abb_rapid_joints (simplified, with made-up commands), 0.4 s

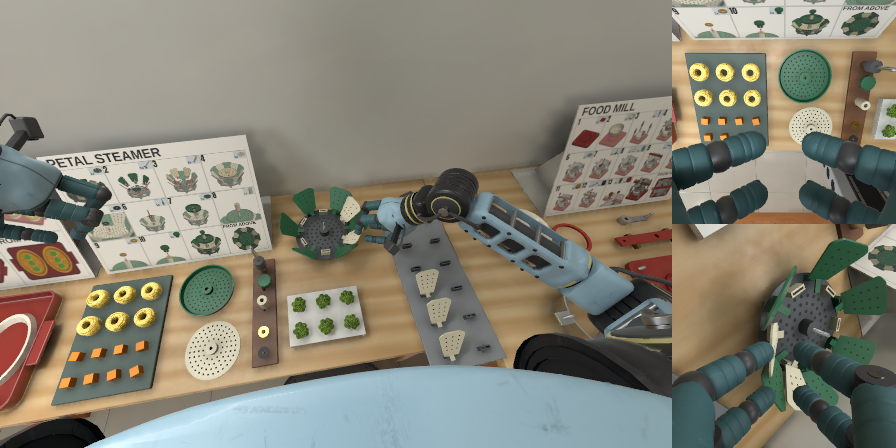R joints 12 52 -31 127 -122 67 167, 423 -129 131, 31 48 -82, 41 71 57, 12, tips 18 -15 131, 19 14 131, -19 14 131, -19 -14 131. L joints 101 82 -82 124 -78 105 -46, 368 322 322, 0 0 -100, 0 -100 0, 20, tips 19 18 109, 19 -18 109, -19 -18 109, -19 18 109. Torso joints 772. Base. Head -9 57. Camera 121 -10 639, 53 -8 -84, -15 -99 0
T_ROB_R: MoveAbsJ [12.4,51.7,-30.5,126.9,-122.3,67.2,167.1], v10, fine, tool0;
T_ROB_R: g_MoveTo 12.5;
T_ROB_R: Set_thumb [18.4,-14.7,131.3];
T_ROB_R: Set_index [18.6,14.0,131.2];
T_ROB_R: Set_middle [-18.6,14.3,131.1];
T_ROB_R: Set_ring [-18.6,-14.2,130.7];
T_ROB_L: MoveAbsJ [101.4,81.7,-81.8,123.5,-77.6,105.2,-46.3], v10, fine, tool0;
T_ROB_L: g_MoveTo 19.8;
T_ROB_L: Set_thumb [18.6,17.8,108.9];
T_ROB_L: Set_index [18.6,-18.1,109.2];
T_ROB_L: Set_middle [-18.6,-18.1,109.2];
T_ROB_L: Set_ring [-18.6,17.7,109.2];
Set_torso [772.0];
Set_base [0.0,0.0,0.0];
Set_head [-8.7,57.2];

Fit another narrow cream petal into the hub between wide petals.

T_ROB_R: MoveAbsJ [15.0,55.8,-29.0,121.7,-104.4,69.4,142.5], v60, fine, tool0;
T_ROB_R: g_MoveTo 16.9;
T_ROB_R: Set_thumb [18.4,-16.7,131.3];
T_ROB_R: Set_index [18.6,17.0,131.2];
T_ROB_R: Set_middle [-18.6,16.3,131.1];
T_ROB_R: Set_ring [-18.6,-16.2,131.7];
T_ROB_L: Set_thumb [18.6,18.0,109.0];
T_ROB_L: Set_index [18.6,-18.4,109.3];
T_ROB_L: Set_middle [-18.6,-18.4,109.3];
T_ROB_L: Set_ring [-18.6,18.2,109.6];
Set_base [-0.1,0.2,0.0];
Set_head [-8.6,57.2];
